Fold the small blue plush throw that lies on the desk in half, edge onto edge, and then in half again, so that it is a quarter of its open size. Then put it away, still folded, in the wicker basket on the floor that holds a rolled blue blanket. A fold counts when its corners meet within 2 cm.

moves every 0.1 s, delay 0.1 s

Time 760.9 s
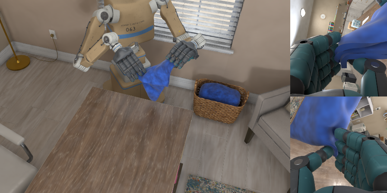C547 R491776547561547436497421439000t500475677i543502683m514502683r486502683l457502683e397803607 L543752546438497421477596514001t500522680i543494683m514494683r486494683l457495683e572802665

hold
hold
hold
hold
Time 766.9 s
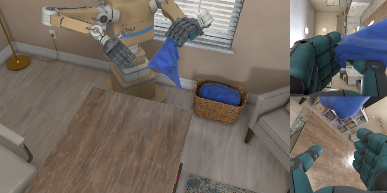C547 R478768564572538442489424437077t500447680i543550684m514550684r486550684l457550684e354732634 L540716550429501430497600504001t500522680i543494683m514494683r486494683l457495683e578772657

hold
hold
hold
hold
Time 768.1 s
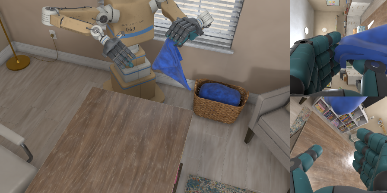C547 R478768564572538442489424437077t500447680i543550684m514550684r486550684l457550684e354732634 L540716550429501430497600504001t500522680i543494683m514494683r486494683l457495683e578772657

hold
hold
hold
hold
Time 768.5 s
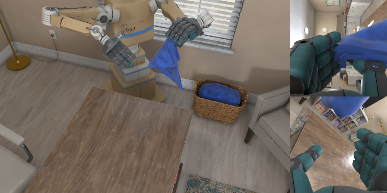C547 R478768564572538442489424437077t500447680i543550684m514550684r486550684l457550684e354732634 L540716550429501430497600504001t500522680i543494683m514494683r486494683l457495683e578772657

hold
hold
hold
hold
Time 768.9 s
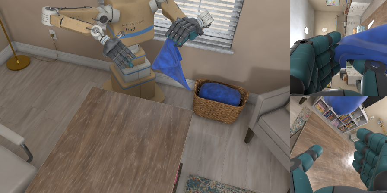C547 R478768564572538442489424437077t500447680i543550684m514550684r486550684l457550684e354732634 L540716550429501430497600504001t500522680i543494683m514494683r486494683l457495683e578772657

hold
hold
hold
hold
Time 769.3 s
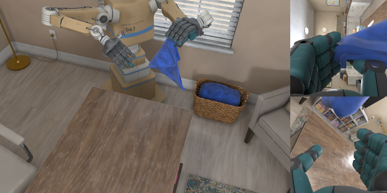C547 R478768564572538442489424437077t500447680i543550684m514550684r486550684l457550684e354732634 L540716550429501430497600504001t500522680i543494683m514494683r486494683l457495683e578772657

hold
hold
hold
hold
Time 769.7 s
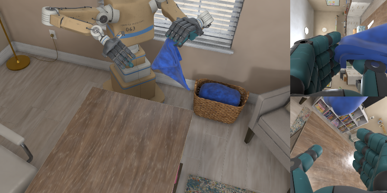C547 R478768564572538442489424437077t500447680i543550684m514550684r486550684l457550684e354732634 L540716550429501430497600504001t500522680i543494683m514494683r486494683l457495683e578772657

hold
hold
hold
hold
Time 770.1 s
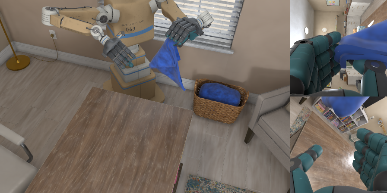C547 R478768564572538442489424437077t500447680i543550684m514550684r486550684l457550684e354732634 L540716550429501430497600504001t500522680i543494683m514494683r486494683l457495683e578772657

hold
hold
hold
hold
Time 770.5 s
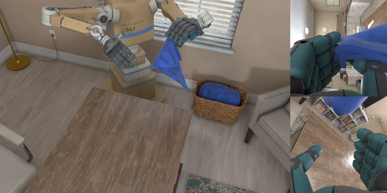C547 R478768564572538442489424437077t500447680i543550684m514550684r486550684l457550684e354732634 L540716550429501430497600504001t500522680i543494683m514494683r486494683l457495683e578772657

hold
hold
hold
hold
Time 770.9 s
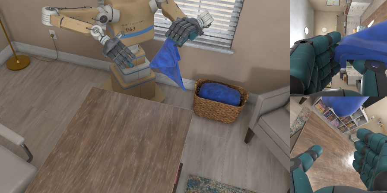C547 R478768564572538442489424437077t500447680i543550684m514550684r486550684l457550684e354732634 L540716550429501430497600504001t500522680i543494683m514494683r486494683l457495683e578772657

hold
hold
hold
hold
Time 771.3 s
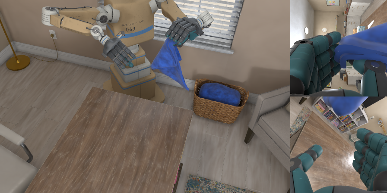C547 R478768564572538442489424437077t500447680i543550684m514550684r486550684l457550684e354732634 L540716550429501430497600504001t500522680i543494683m514494683r486494683l457495683e578772657

hold
hold
hold
hold
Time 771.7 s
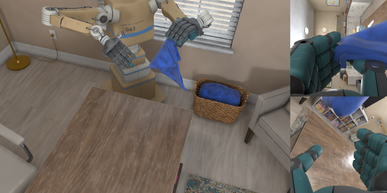C547 R478768564572538442489424437077t500447680i543550684m514550684r486550684l457550684e354732634 L540716550429501430497600504001t500522680i543494683m514494683r486494683l457495683e578772657

hold
hold
hold
hold
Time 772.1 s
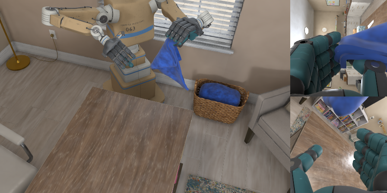C547 R478768564572538442489424437077t500447680i543550684m514550684r486550684l457550684e354732634 L540716550429501430497600504001t500522680i543494683m514494683r486494683l457495683e578772657

hold
hold
hold
hold
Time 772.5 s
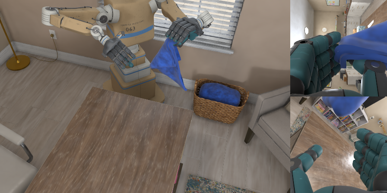C547 R478768564572538442489424437077t500447680i543550684m514550684r486550684l457550684e354732634 L540716550429501430497600504001t500522680i543494683m514494683r486494683l457495683e578772657

hold
R498498502501500498500e495522494 L502497501500497496500
R501500503503499496500e493546488 L504497501500494492500
R502503504504498495500 L504497500500493489500
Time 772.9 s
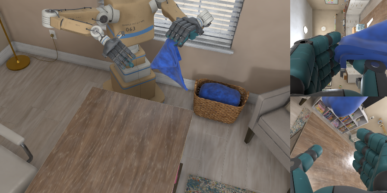C547 R479768564574537443487425435077t500447680i543550684m514550684r486550684l457550684e353741632 L541716550432505427503600504001t500522680i543495683m514494683r486495683l457495683e578771656

R504503505504498495500 L504497499501492488500
R505503505505498494500 L505498500501491488500
R505503505505499494500 L505498500500491488500
R506503504504499494500 L505497500500491487500
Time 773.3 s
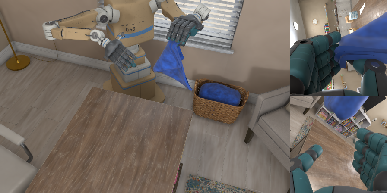C547 R482771564578534448482432429077t500447680i543550684m514550684r486550684l457550684e353757628 L543716548444516419520598506001t500522680i543495683m514495683r486495683l457495683e577768655

R507503503504498494500 L505497499500491487500
R506503503505498494500 L505497499500491488500
R506503503505499494500 L505498499501491488500
R507502503505499494500 L504498499501491487500
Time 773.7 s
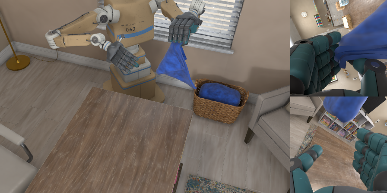C547 R486773565582530452478439424077t500447680i543550684m514550684r486550684l457550684e356772625 L546716547460526412537592510001t500522680i543495683m514495683r486495683l457495683e574766653

R507502503504499494500 L504498499501491487500
R507503503504499494500 L505498499500491487500
R507503503505499495500 L505497499500491487500
R507503503505498494500 L505498499501491487500
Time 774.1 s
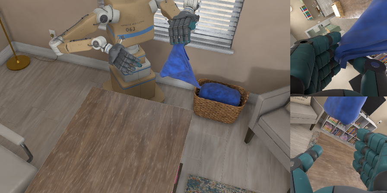C547 R489775565585526455474446420077t500447680i543550684m514550684r486550684l457550684e360784624 L548716545478532408553583516001t500522680i543495683m514495683r486495683l457495683e569764650

R507503504505498493500 L504498499502492487500
R506503504506498493500 L504499499503492487500
R506502505507497493500 L503499499504493487500
R506502506508496492500 L503499499505494487500
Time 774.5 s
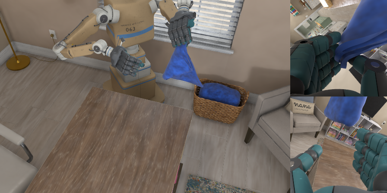C547 R492777566590521461472457414077t500447680i543550684m514550684r486550684l457550684e363793624 L550716544495538408566571526001t500522680i543495683m514495683r486495683l457495683e562761648

R507502507508496492500 L503499499506494487500
R507502506508497492500 L504499499507494487500
R506502506508497492500 L503499499507494487500
R506502507508496492500 L503499499506494487500
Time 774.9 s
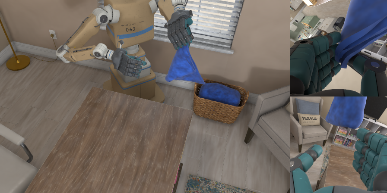C547 R495778568594514468472472408077t500447680i543550684m514550684r486550684l457550684e367801626 L552717542511547412575554538001t500522680i543495683m514495683r486495683l457495683e555754645

R507502507508496492500 L503499499506495487500
R507502506508496492500 L504499499506495487500
R507502506508496492500 L503499498506494487500
R507502506508496492500 L503500498506494487500
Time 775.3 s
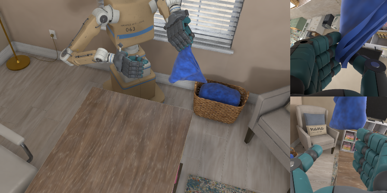C547 R498780570597505475475487404077t500447680i543550684m514550684r486550684l457550684e372810629 L554717541528550418581534548001t500522680i543495683m514495683r486495683l457495683e548749644

R507502507507497492500 L502500499506495487500
R506502506506497493500 L503500500505496489500
R505501505505498494500 L502499500503496491500
R503499503503499497500
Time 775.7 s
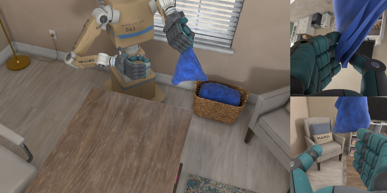C547 R501781572598496479479499402077t500447680i543550684m514550684r486550684l457550684e377818632 L555718539541550424582516556001t500522680i543495683m514495683r486495683l457495683e542746643

hold
R500498502 L501498503500500500500
hold
hold
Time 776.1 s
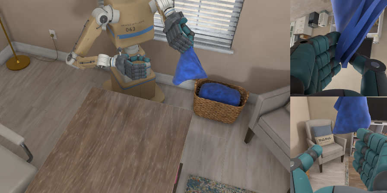C547 R501781572598496479479500402077t500447680i543550684m514550684r486550684l457550684e377819632 L555718539542550425581515556001t500522680i543495683m514495683r486495683l457495683e541746643

hold
L501499502
R501498502
hold
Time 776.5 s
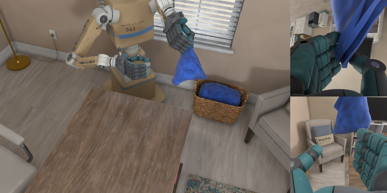C547 R501782572598496479479500402077t500447680i543550684m514550684r486550684l457550684e377819632 L555718539542550425581516556001t500522680i543495683m514495683r486495683l457495683e541746643

hold
hold
hold
hold
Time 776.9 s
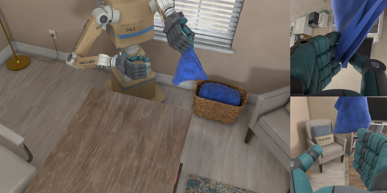C547 R501781572598496479479500402077t500447680i543550684m514550684r486550684l457550684e378819632 L555718539542550425581516556001t500522680i543495683m514495683r486495683l457495683e541746643

hold
hold
hold
hold
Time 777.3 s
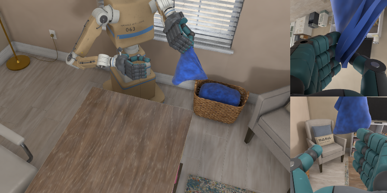C547 R501782572598496479479500402077t500447680i543550684m514550684r486550684l457550684e378819632 L555718539542550425581516556001t500522680i543495683m514495683r486495683l457495683e541746643

hold
hold
hold
hold
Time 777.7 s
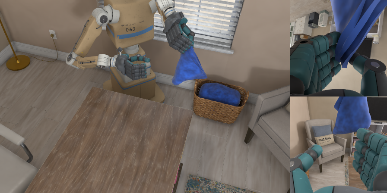C547 R501782572598496479479500402077t500447680i543550684m514550684r486550684l457550684e378819632 L555718539542550425581516556001t500522680i543495683m514495683r486495683l457495683e541746643

hold
hold
hold
hold
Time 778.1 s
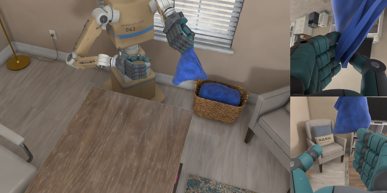C547 R501782572598496479479500402077t500447680i543550684m514550684r486550684l457550684e378819632 L555718539542550425581516556001t500522680i543495683m514495683r486495683l457495683e541746643

hold
hold
hold
hold
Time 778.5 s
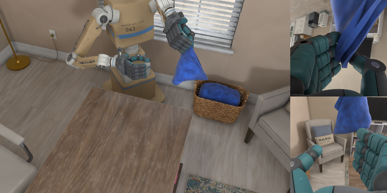C547 R501782572598496479479500402077t500447680i543550684m514550684r486550684l457550684e378819632 L555718539542550425581516556001t500522680i543495683m514495683r486495683l457495683e541746643

hold
hold
hold
hold
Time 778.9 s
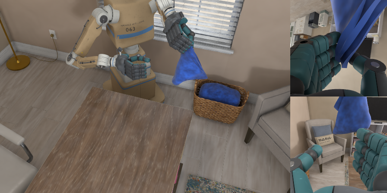C547 R501782572598496479479500402077t500447680i543550684m514550684r486550684l457550684e378819632 L555718539542550425581516556001t500522680i543495683m514495683r486495683l457495683e541746643

hold
R499499502 L500499503499497503500
R497500502 L499500503498495507500
R495500502500500501500 L497500503497493510500
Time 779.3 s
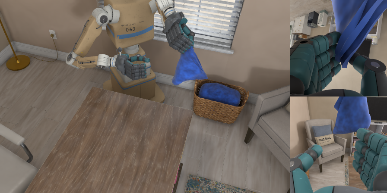C547 R500782572598496479479500402077t500447680i543550684m514550684r486550684l457550684e377818632 L555719539543551426578520559001t500522680i543495683m514495683r486495683l457495683e541745643

R494500502 L497500504496492512500
R494501502 L498501504496492512500
R495502502 L499501503496492512500
R495501502500500501500 L499501503496492512500
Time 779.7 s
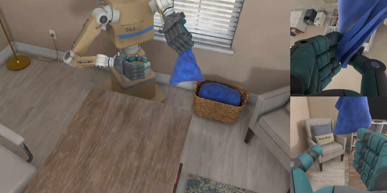C547 R498783572598497479479500402077t500447680i543550684m514550684r486550684l457550684e373816633 L554720540542555428565537566001t500522680i543495683m514495683r486495683l457495683e540743644

R495500502 L498501503496492513500
R495500502 L497500504496492513500
R495501502 L498500504496492512500
R494501502 L498501504497492512500
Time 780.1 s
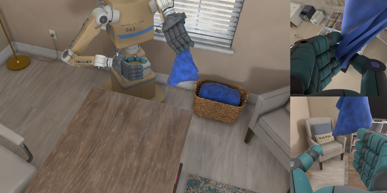C547 R495784573598498479479500402077t500447680i543550684m514550684r486550684l457550684e369813634 L552721540540559430548552571000t500521680i543495683m514495683r486495683l457495683e540740644

R494501501500500501500 L498501503497492512500
R495501501 L498500503496492512500
R495501502 L499501504496492513500
R495501502 L499501504496492513500
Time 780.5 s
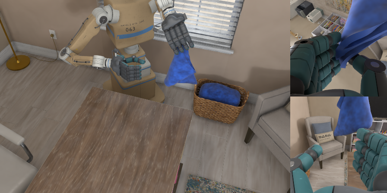C547 R493786573598499479479500402077t500447680i543550684m514550684r486550684l457550684e366810635 L551722540537563431528563573000t500521680i543495683m514495683r486495683l457495683e540738644

R495500502500500501500 L499501503496492512500
R495500502 L498501503496492511500
R494500502 L497501502496492511500
R495500502 L497501502495491512500
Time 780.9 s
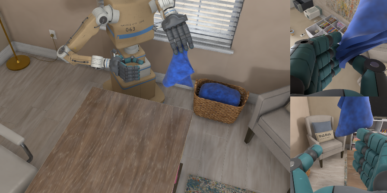C547 R490787573598500479479500402077t500447680i543550684m514550684r486550684l457550684e363807636 L550723540534565432507570571000t500520680i543496683m514496683r486496683l457496683e540737645

R495499502 L497501502495490512500
R495499502500499501500 L498501501496491511500
R495499502 L497500501496491511500
R495500502 L498500502496490511500
